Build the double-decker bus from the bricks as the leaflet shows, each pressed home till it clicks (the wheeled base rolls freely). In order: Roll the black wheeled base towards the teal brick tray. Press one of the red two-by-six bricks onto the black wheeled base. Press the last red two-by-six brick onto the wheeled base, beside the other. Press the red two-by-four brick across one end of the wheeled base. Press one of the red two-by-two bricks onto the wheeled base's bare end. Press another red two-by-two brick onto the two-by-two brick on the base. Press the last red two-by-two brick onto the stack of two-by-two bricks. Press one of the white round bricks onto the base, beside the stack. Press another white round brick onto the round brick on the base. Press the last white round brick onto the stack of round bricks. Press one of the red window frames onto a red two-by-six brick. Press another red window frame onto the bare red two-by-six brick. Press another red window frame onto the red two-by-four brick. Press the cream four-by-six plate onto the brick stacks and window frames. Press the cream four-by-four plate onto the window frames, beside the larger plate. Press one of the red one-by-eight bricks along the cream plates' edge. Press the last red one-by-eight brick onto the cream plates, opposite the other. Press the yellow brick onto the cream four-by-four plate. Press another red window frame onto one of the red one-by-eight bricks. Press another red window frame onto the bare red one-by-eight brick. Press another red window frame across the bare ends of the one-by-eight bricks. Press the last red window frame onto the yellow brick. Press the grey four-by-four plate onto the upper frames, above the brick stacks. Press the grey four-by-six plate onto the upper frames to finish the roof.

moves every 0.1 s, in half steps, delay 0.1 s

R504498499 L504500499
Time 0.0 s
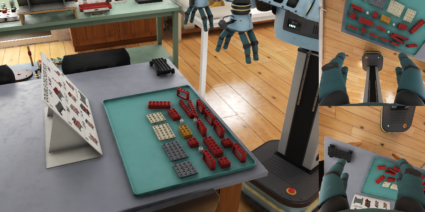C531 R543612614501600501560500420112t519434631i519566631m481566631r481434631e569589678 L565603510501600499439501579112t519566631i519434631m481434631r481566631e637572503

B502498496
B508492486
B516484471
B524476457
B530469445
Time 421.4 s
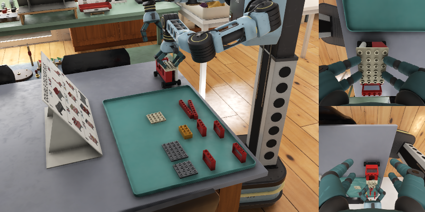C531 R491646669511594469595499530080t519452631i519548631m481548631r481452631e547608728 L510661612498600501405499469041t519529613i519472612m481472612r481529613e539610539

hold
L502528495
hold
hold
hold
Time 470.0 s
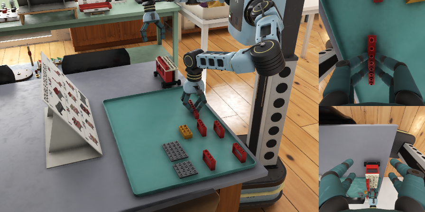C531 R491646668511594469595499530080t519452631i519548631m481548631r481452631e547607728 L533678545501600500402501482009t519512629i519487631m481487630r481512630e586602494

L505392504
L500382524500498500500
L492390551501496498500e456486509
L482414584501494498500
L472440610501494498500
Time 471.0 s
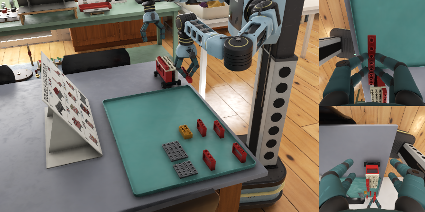C531 R491646668511594469595499530080t519452631i519548631m481548631r481452631e547607728 L526649572502600500403502476009t519512629i519487631m481487630r481512630e562602505

L469480631502494501500t500480490i500535477m500533478
L467480630502492501500
L466482629502494501500
L466488629502494501500
L465498625502494501500
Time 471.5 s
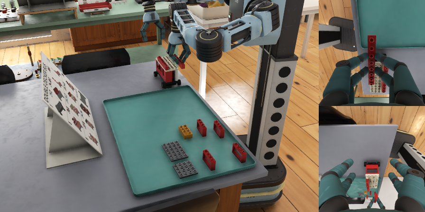C531 R491646668511594469595499530080t519452631i519548631m481548631r481452631e547608728 L519645599503600500404503471008t519512629i519487631m481487630r481512630e542602526

L473520604
L481540577
L489548543
L498546519
L500532504
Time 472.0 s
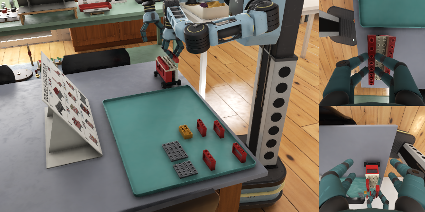C531 R491646669511594469595499530080t519452631i519548631m481548631r481452631e547608728 L514649619503600500405503469008t519512629i519487631m481487630r481512630e535603545

hold
hold
L502502496502500501500
hold
hold
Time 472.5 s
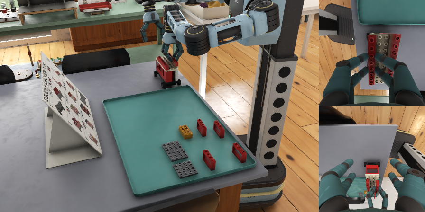C531 R491646669511594469595499530080t519452631i519548631m481548631r481452631e547608728 L513654620503600501405503469008t519512629i519487631m481487630r481512630e536605546

L503498499
hold
hold
L502500496501500498500
L500502496502500496500
L500502496502500495500
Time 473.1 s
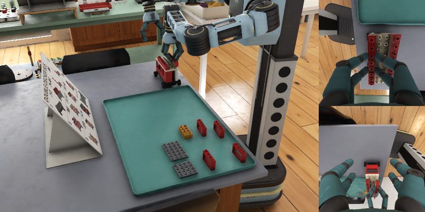C531 R491646669511594469595499530080t519452631i519548631m481548631r481452631e547608728 L513654619503600502405503469008t519512629i519487631m481487630r481512630e536605545

L502502496
L503502497
L503502497500500500500
L503502499
hold
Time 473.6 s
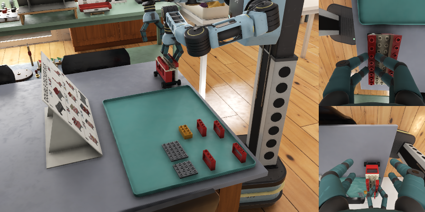C531 R491646669511594469595499530080t519452631i519548631m481548631r481452631e547608728 L513654619505600502405506469008t519512629i519487631m481487630r481512630e536606545

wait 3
Lt500481491m500534478r500468480
L502498496
hold
hold
L503500497
L503500497
hold
hold
L501498498498500504500
L501500498498500505500
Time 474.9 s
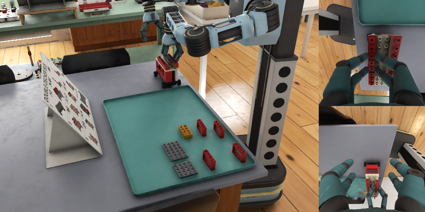C531 R491646669511594469595499530080t519452631i519548631m481548631r481452631e547608728 L513655619505600502405505469009t519512630i519487631m481487630r481512630e536606545

hold
L503500499
hold
hold
L503500499
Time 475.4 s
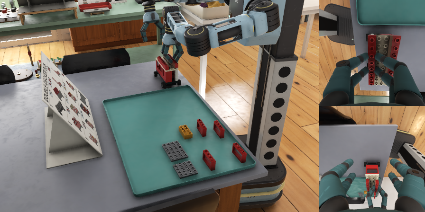C531 R491646669511594469595499530080t519452631i519548631m481548631r481452631e547608728 L513655619503600501405503469009t519512630i519487631m481487630r481512630e536606545

L502504501
L502506501
L503508499
L503510499
hold
hold
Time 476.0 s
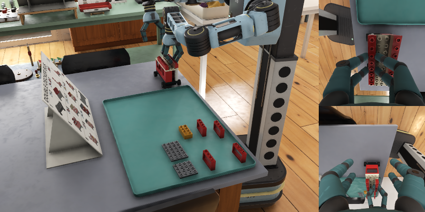C531 R491646669511594469595499530080t519452631i519548631m481548631r481452631e547608728 L513655619502600501405503469008t519512630i519487631m481487630r481512630e536606545

hold
L502506496
hold
hold
hold
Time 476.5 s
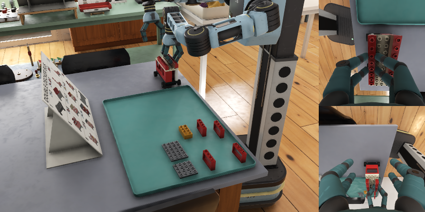C531 R491646669511594469595499530080t519452631i519548631m481548631r481452631e547608728 L513655619502600501405503469008t519512630i519487631m481487630r481512630e536606545

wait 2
L503510497
L502516496
L502520496
L502520496
L502522496t500479489i500533478m500532479r500467479
hold
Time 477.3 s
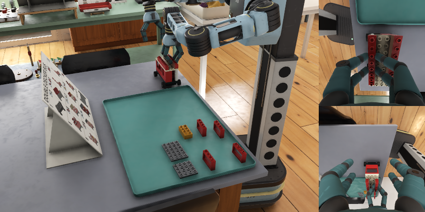C531 R491646669511594469595499530080t519452631i519548631m481548631r481452631e547608728 L513656619502600501405503469008t519512630i519487630m481487630r481512630e536606545

L501518498
L502520496
L502522496
L502522496
hold
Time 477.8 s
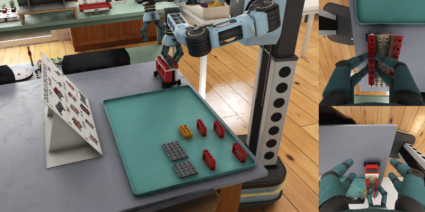C531 R491646669511594469595499530080t519452631i519548631m481548631r481452631e547608728 L513656619502600502405503469008t519512629i519487630m481487630r481512630e536606545

hold
L502524496
hold
hold
L501504498
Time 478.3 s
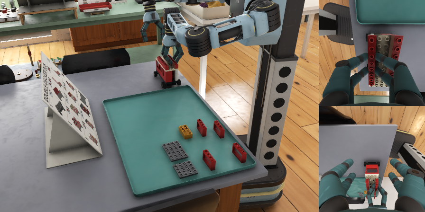C531 R491646669511594469595499530080t519452631i519548631m481548631r481452631e547608728 L513656619502600502405503469008t519512629i519487630m481487630r481512630e536606545

L502508496
L501506498
L502504496t500485493i500527486m500526486r500474486
L502502496t500495498i500510496m500509496r500491496
Lt500501500i500499500m500499500r500501500
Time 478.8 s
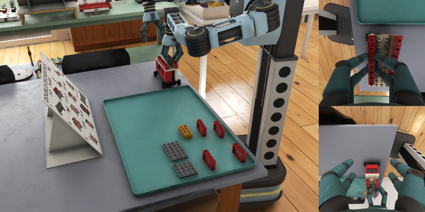C531 R491646669511594469595499530080t519452631i519548631m481548631r481452631e547608728 L513656619503600501405503469009t519512629i519487630m481487630r481512630e536606546

Lt500503500i500497500m500497500r500503500
Lt500504500i500496500m500496500r500504500
hold
hold
Lr500502500
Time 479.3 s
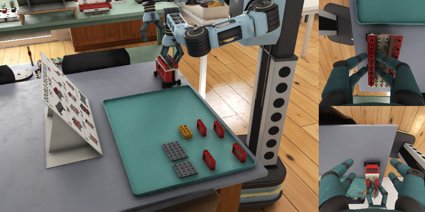C531 R491646669511594469595499530080t519452631i519548631m481548631r481452631e547608728 L513657619503600501405503469018t519516629i519482631m481482630r481515630e536606545

Lr500502500
Lr500502500
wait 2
L503494499
L503484497t500501500i500499500r500502501
L503470497t500502501i500498500m500499500r500502501
L503460497t500503501m500498501r500503501
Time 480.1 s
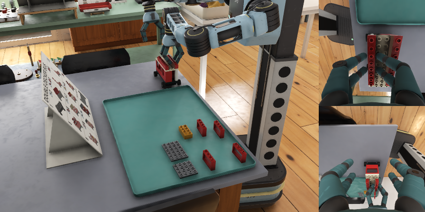C531 R491646669511594469595499530080t519452631i519548631m481548631r481452631e547608728 L513656619503600501405503469019t519517629i519482631m481481630r481518630e536606545

L503468499
L503480499t500502501
Li500499500
Lm500499500
Lt500501500
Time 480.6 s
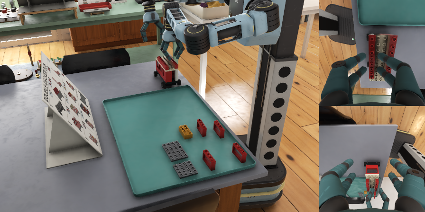C531 R491646669511594469595499530080t519452631i519548631m481548631r481452631e547608728 L513651619503600501405503469024t519520631i519480631m481480631r481520631e535604545

hold
L502490496
L501476492
L503466473
L507468446
L512478420500502500500
L515492404500508500500
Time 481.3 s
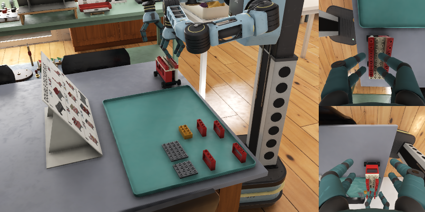C531 R491646669511594469595499530080t519452631i519548631m481548631r481452631e547608728 L513646616502600501405503469026t519521631i519479631m481479631r481520631e536602542

L516502397500518500500
L515508395498530499500
L515512395498540499500
L515512395498546499500
L515514395497548501500t500512500i500488500m500488500r500513500
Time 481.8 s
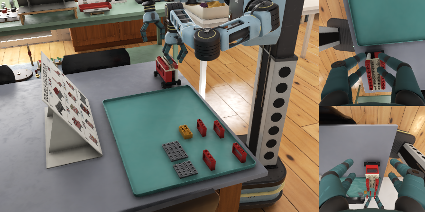C531 R491646669511594469595499530080t519452631i519548631m481548631r481452631e547608728 L516646596502600501402502482026t519521631i519479631m481479631r481520631e543602525

L513514394497548501500t500524500i500476500m500476500r500525500
L513512394500548500500t500524500i500476500m500476500r500525500
L517510396500548500500
L518510396500548500500
L518512398498548499500i500496500
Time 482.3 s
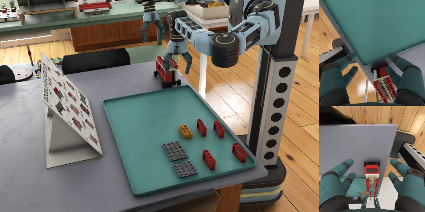C531 R491646668511594469595499530080t519452631i519548631m481548631r481452631e547608728 L519649575502600500401502516072t519545631i519457631m481457631r481544631e557601508

L516514397498548499500
L516516397498548499500
L516516397499548502500
L516516397499548502500
L516514397499548502500
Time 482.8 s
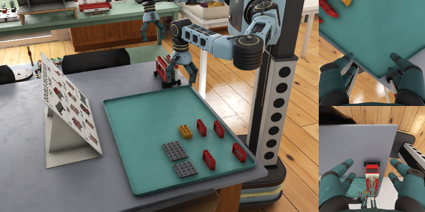C531 R491646668511594469595499530080t519452631i519548631m481548631r481452631e547608728 L522652554502600500412502548077t519547631i519453631m481454631r481547631e573599497

L514510397497548501500
L514508397498548499500
L513508398498548499500
L516510397500548500500
L516512397499548502500
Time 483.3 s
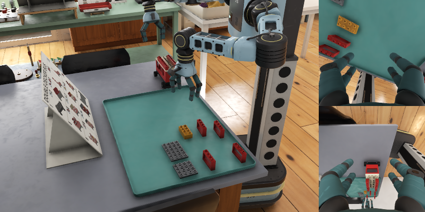C531 R491646668511594469595499530080t519452631i519548631m481548631r481452631e547608728 L524654533501600499433501574077t519547631i519453631m481454631r481547631e588595492

L517514396499548502500
L516518397499548502500
L513526407500542500500
L511536426498532499500
L510542449
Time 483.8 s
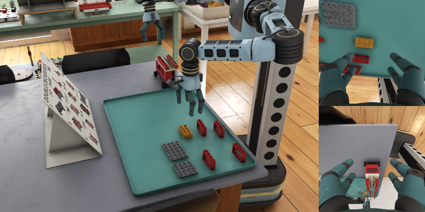C531 R491646668511594469595499530080t519452631i519548631m481548631r481452631e547608728 L527658512500600500460500592077t519547631i519453631m481454631r481547631e599591491

L508540473
L505530489499502502500
L503516499
hold
hold
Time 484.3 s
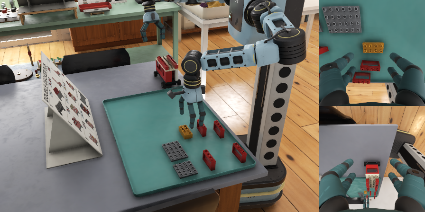C531 R491646668511594469595499530080t519452631i519548631m481548631r481452631e547608728 L528665506500600499468501595077t519547631i519453631m481454631r481547631e601592491

hold
hold
hold
L501500503
L500500504
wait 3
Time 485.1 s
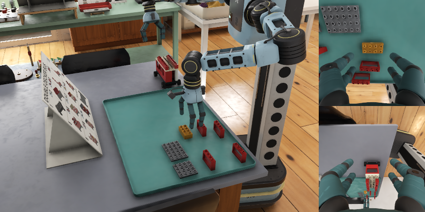C531 R491646668511594469595499530080t519452631i519548631m481548631r481452631e547608728 L528665506500600499468501595077t519547631i519453631m481454631r481547631e600592491

L502498501
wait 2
L499506502
L498514504500502500500
L496528505
L497538503
L497544503
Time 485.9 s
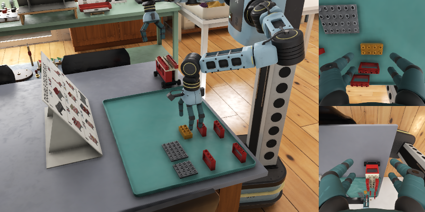C531 R491646668511594469595499530080t519452631i519548631m481548631r481452631e547608728 L527668506500600499469501595077t519547631i519453631m481454631r481547631e599592491

L499546502
L502540501498500499500
L502534501
L504526502
L502518501
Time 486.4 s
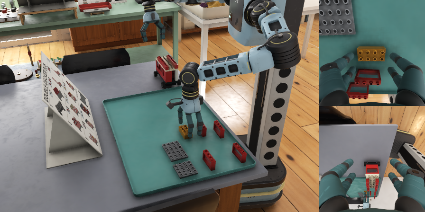C531 R491646668511594469595499530080t519452631i519548631m481548631r481452631e547608728 L527677507501600499469501595077t519547631i519453631m481454631r481547631e596595491

L500510500
hold
hold
L502500501
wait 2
L504498500
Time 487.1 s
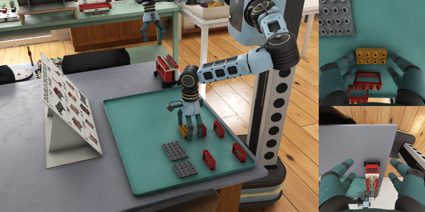C531 R491646668511594469595499530080t519452631i519548631m481548631r481452631e547608728 L527679506501600499469502595077t519547631i519453631m481454631r481547631e596596491

L504498500502500501500t500495500i500505500m500505500r500494500
hold
Lt500495500i500505500m500505500
Lt500495500i500505500m500505500r500495500
Lt500495500i500505500m500505500r500495500
Lt500495500i500505500m500505500r500495500
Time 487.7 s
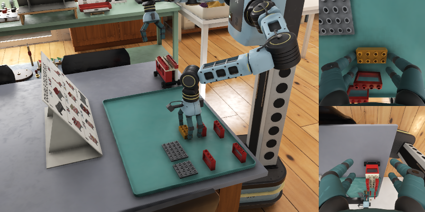C531 R491646668511594469595499530080t519452631i519548631m481548631r481452631e547608728 L527679506501600499469501595067t519541631i519458631m481459631r481541631e596595491

Lt500495500i500505500m500505500r500495500
Lt499500500i500501500m500505500r500495500
Lt500501500i500499500m500505500r500495500
Lm500505500r500495500
Lm500505500r500495500
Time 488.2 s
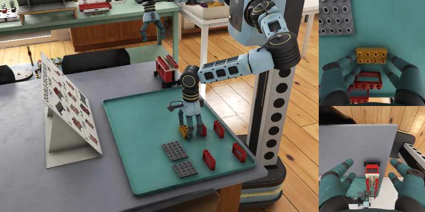C531 R491646668511594469595499530080t519452631i519548631m481548631r481452631e547608728 L527679506501600500469501595062t518538631i519460631m481465631r481534631e596595491

Lm500505500r500495500
Lm500505500r500495500
Lm500505500r500495500
Lm500505500r500495500
Lm500505500r500495500
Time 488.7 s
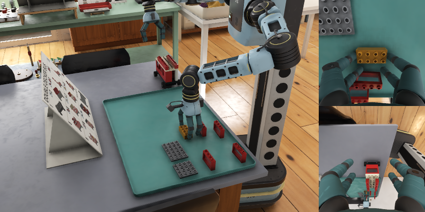C531 R491646668511594469595499530080t519452631i519548631m481548631r481452631e547608728 L527679506501600500469501595063t519539631i519460631m481472631r481528631e596595491

Lm500505500r500495500
Lm500505500r500495500
Lm500505500r500495500
Lm500505500r500495500
Lm500505500r500495500
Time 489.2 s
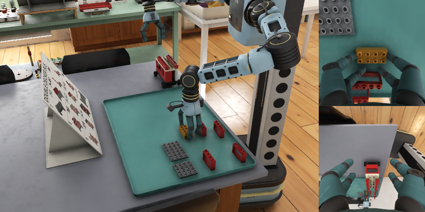C531 R491646668511594469595499530080t519452631i519548631m481548631r481452631e547608728 L527679506501600500469501595063t519539631i519460631m481479631r481521631e596595491

Lm500505500r500495500
Lm500505500r500495500
Lm500505500r500495500
Lm500505500r500495500
Lm500505500r500495500
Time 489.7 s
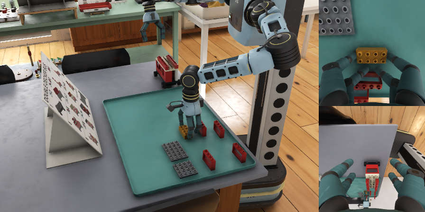C531 R491646668511594469595499530080t519452631i519548631m481548631r481452631e547608728 L527679506501600500469501595063t519539631i519460631m481486631r481514631e596595491

Lm500505500r500495500
Lm500505500r500495500
Lm500505500r500495500
Lt500495500i500507500m500506498r500494498
Lt500484497i500524496m500519489r500481489
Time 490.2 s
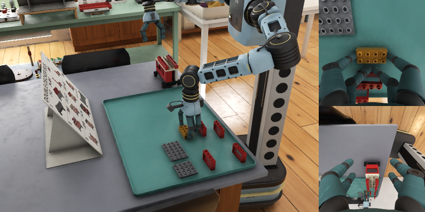C531 R491646668511594469595499530080t519452631i519548631m481548631r481452631e547608728 L527679506501600500469501595063t519539631i519460631m481493631r481507631e596595491

Lt500474494i500538490m500531479r500470479
Lt500472492i500542486m500533475r500468475
L502496501i500543486m500533476r500467476
L502478501i500543485
L502452501
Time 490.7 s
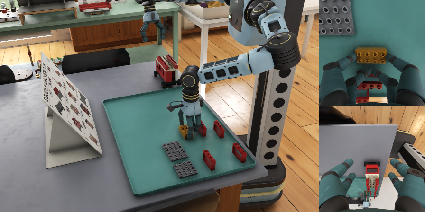C531 R491646668511594469595499530080t519452631i519548631m481548631r481452631e547608728 L527679506501600500469501595057t519535630i519462631m481495630r481504630e596595491

L503418499
L501394503
L498386519500496500500
L495392544500492500500
L488418576500480500500
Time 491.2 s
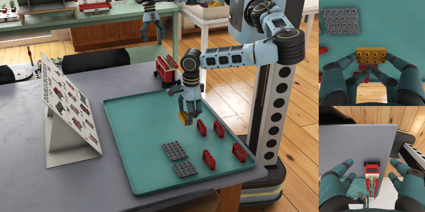C531 R491646668511594469595499530080t519452631i519548631m481548631r481452631e547608728 L527661508500600499468501595057t519535630i519462631m481495630r481504630e600592491

L482444602501466498500
L478466622501456498500e431516506
L478478631501452498500
L479486633500452500500
L481490634500452500500
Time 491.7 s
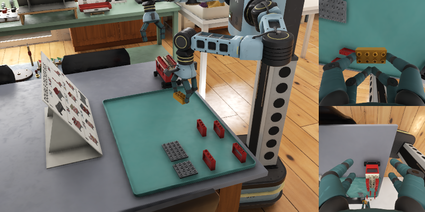C531 R491646668511594469595499530080t519452631i519548631m481548631r481452631e547607728 L523651529500600499445501584056t519535630i519462631m481495630r481504630e591593492

L479492633500450500500e400524532
L476492632500450500500
L474492631500450500500
L475490633502450501500
L475488633502450501500
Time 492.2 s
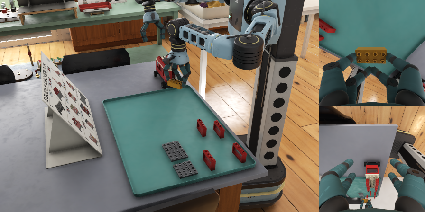C531 R491646668511594469595499530080t519452631i519548631m481548631r481452631e547608728 L518650556501600499420502560056t519535630i519462631m481495630r481504630e571598498

L477488634502450501500
L476488632500452500500
L475488629500452500500
L475484629501452503500e417500601
L476482632501450503500
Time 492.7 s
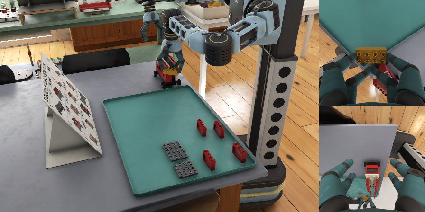C531 R491646668511594469595499530080t519452631i519548631m481548631r481452631e547608728 L512648583502600499405502530056t519534630i519462631m481495630r481504630e551602515

L477482632501450503500
L476484632502450501500
L476486630502450501500
L476486630502450501500
L476488632501452503500
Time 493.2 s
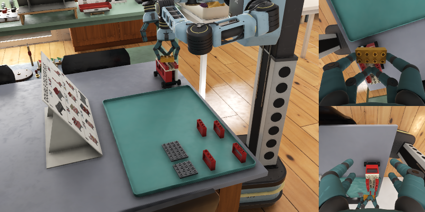C531 R491646669511594469595499530080t519452631i519548631m481548631r481452631e547608728 L506645610502600499400502496056t519534630i519462631m481495630r481504630e537601538

L476488632501454503500
L476494630501466503500
L479504620503478503500
L482524597
L488542569503496503500
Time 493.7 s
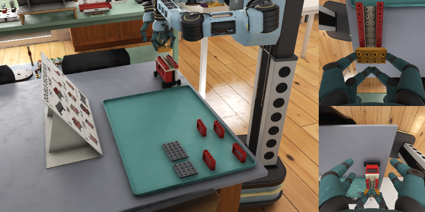C531 R491646669511594469595499530080t519452631i519548631m481548631r481452631e547608728 L501644636502600499404502470056t519534630i519462631m481495630r481504630e533598565

L493550539
L497546516
L498532504
L501516498
hold
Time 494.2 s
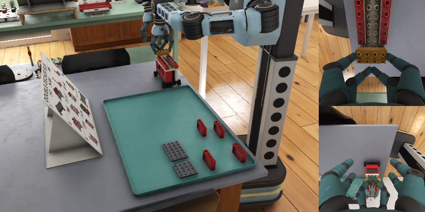C531 R491646668511594469595499530080t519452631i519548631m481548631r481452631e547608728 L500652643502600500405501469056t519534630i519462631m481495630r481504630e535600575

hold
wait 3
L502498495
hold
hold
hold
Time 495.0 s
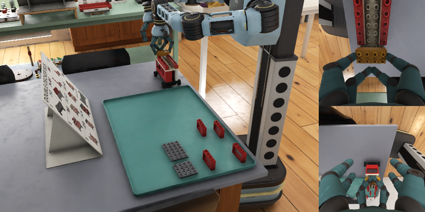C531 R491646669511594469595499530080t519452631i519548631m481548631r481452631e547608728 L500653643501600500405501470056t519534630i519462631m481495630r481504630e535601574

hold
L503502493501500498500
L502504490503500497500
L503508488
L503508493
L504508495
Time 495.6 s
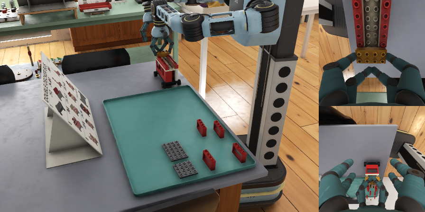C531 R491646669511594469595499530080t519452631i519548631m481548631r481452631e547608728 L500654642502600501405503470056t519534630i519462631m481495630r481504630e535601572

hold
hold
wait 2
L499500497
hold
L499500497
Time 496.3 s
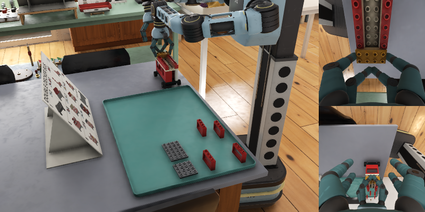C531 R491646669511594469595499530080t519452631i519548631m481548631r481452631e547608728 L500655641502600501405503470056t519534630i519462631m481495630r481504630e535602572

hold
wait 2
L503502497
L503506497
L503508497t500475494
L502508496
